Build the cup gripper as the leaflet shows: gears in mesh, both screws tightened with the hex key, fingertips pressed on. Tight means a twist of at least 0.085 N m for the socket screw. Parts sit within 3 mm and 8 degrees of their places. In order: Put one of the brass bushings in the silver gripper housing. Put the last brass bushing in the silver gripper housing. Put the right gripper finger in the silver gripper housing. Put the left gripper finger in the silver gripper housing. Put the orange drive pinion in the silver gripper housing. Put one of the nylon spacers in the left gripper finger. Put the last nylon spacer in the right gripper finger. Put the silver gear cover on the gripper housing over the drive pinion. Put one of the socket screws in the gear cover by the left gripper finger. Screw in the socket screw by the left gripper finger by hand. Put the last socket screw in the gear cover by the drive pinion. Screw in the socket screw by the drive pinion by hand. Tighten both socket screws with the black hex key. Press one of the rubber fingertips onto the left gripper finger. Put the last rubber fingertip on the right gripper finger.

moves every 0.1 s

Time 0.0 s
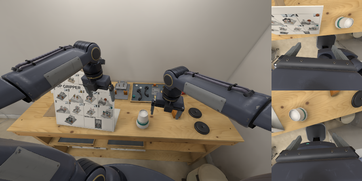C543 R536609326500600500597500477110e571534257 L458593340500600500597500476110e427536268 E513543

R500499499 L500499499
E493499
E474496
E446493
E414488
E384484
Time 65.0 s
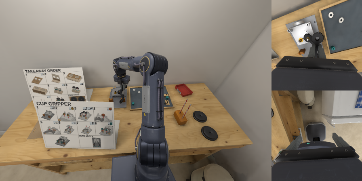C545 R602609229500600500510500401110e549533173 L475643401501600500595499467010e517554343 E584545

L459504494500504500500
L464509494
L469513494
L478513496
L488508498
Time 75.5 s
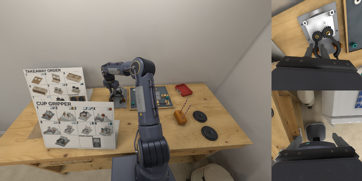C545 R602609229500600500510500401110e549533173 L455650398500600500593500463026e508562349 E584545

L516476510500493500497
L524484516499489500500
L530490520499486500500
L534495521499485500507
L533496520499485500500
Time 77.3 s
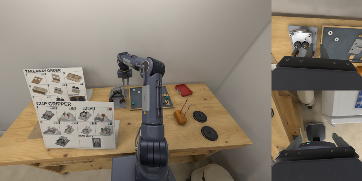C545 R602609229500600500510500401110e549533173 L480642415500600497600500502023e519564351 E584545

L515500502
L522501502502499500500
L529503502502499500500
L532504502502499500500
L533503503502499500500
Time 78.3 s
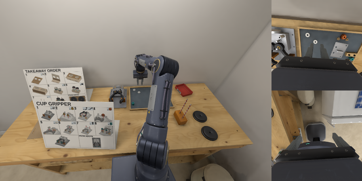C545 R602609229500600500510500401110e549533173 L511645419499600504600500506023e531559346 E584545

L533503504
L535503505502499500500
L533504505502499500500
L532504505
L532506505501500499500
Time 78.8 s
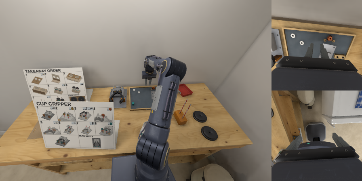C545 R602609229500600500510500401110e549533173 L528648422499600507600501507023e539561345 E584545

L532508505
L530510506
L527513506
L519515506
L511516505
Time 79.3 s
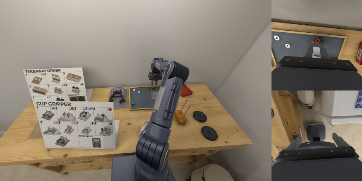C545 R602609229500600500510500401110e549533173 L541655425500600507600500507023e544567348 E584545

L504514503
L501509501
L500503500
hold
L499499499
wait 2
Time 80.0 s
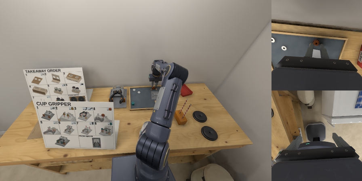C545 R602609229500600500510500401110e549533173 L542658426500600507600500507023e545570349 E584545

hold
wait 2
L499501498
L498503497
L498504497
L498505498
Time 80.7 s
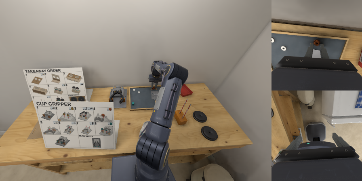C545 R602609229500600500510500401110e549533173 L542660426500600507600500507023e545570349 E584545

L499505498
L500505499
L500504499
L499503499
L499502499
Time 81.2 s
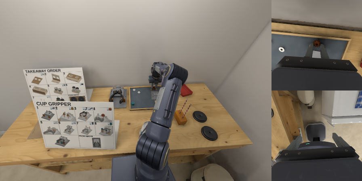C545 R602609229500600500510500401110e549533173 L542662426500600507600500507023e546571350 E584545

L499501499
hold
L499499499
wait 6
L499498500
L499498501
L500499502
L500500503
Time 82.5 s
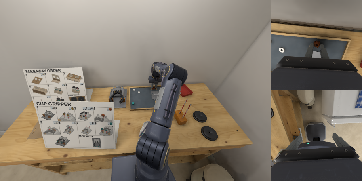C545 R602609229500600500510500401110e549533173 L542663426500600507600500507023e546572350 E584545

hold
L500499501
L500500500
L499501500
hold
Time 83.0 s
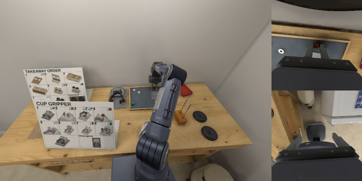C545 R602609229500600500510500401110e549533173 L542663427500600507600500507023e545573351 E584545

L499500499
L499500499
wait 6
L498499499500500500477
hold
hold
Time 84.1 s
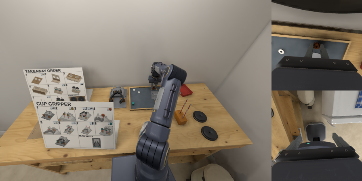C545 R602609229500600500510500401110e549533173 L542663427500600507600500507023e545573351 E584545

hold
hold
L499499498
hold
hold
hold
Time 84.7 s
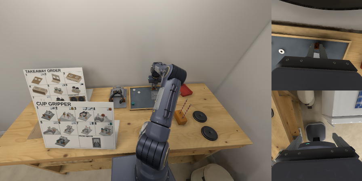C545 R602609229500600500510500401110e549533173 L542663427500600507600500507016e545573351 E584545

L499495498
L499489497
L500479496
L499471495
L492467492500498500500
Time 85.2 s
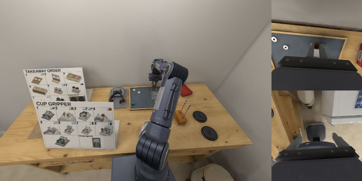C545 R602609229500600500510500401110e549533173 L541655426500600507600500507016e545569349 E584545

L482469491500495500500
L470477489500492500500
L461486489500490500500
L456491488500488500500
L454491489500487500500
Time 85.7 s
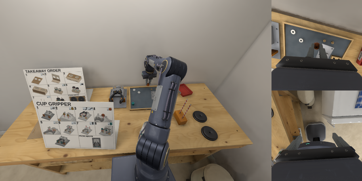C545 R602609229500600500510500401110e549533173 L527646421499600507598500521016e539560344 E584545

L452490490500487500500
L453489491500488500500
L453491491500489500500
L454494491500490500500
L455498493500492500500
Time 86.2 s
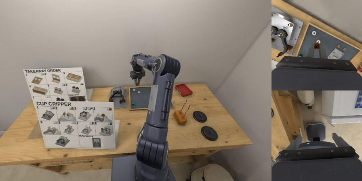C545 R602609229500600500510500401110e549533173 L501642417497600507591500542016e531557344 E584545

L453499495500494501500
L453501496500494501500
L454501497500494500500
L453502497500494500500e483514513
L456503497500495500500
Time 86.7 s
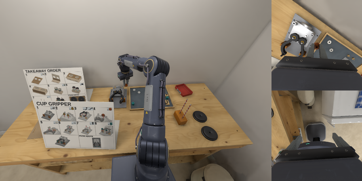C545 R602609229500600500510500401110e549533173 L479643415496600506586500551016e522561349 E584545

L463509497
L472513497501498500500
L482514498
L489510498
L496505499
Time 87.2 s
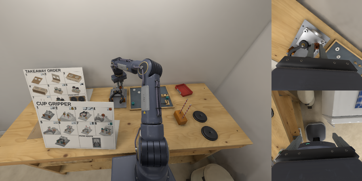C545 R602609229500600500510500401110e549533173 L467649415496600506584500554016e516567353 E584545

hold
hold
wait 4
L499499499500501500500
L498500498500502500500
L497501498500503500500
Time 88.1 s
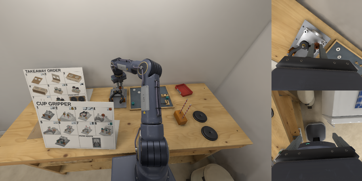C545 R602609229500600500510500401110e549533173 L466649414496600506585500552016e516567353 E584545

L497501498500503500500
L498500498500503500500
hold
hold
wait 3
L501500500
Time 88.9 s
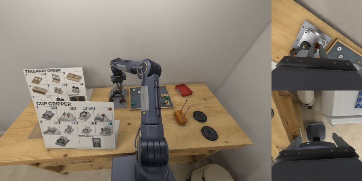C545 R602609229500600500510500401110e549533173 L465650414496600506587500550016e515567353 E584545

hold
L501500500
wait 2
L500500499
L499501499
L499502499
L499502499
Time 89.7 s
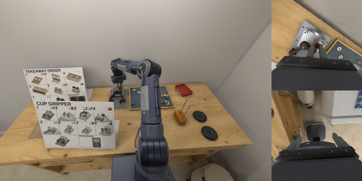C545 R602609229500600500510500401110e549533173 L466650414497600506587500550016e515567354 E584545

hold
hold
hold
L500500500
hold
L500501499
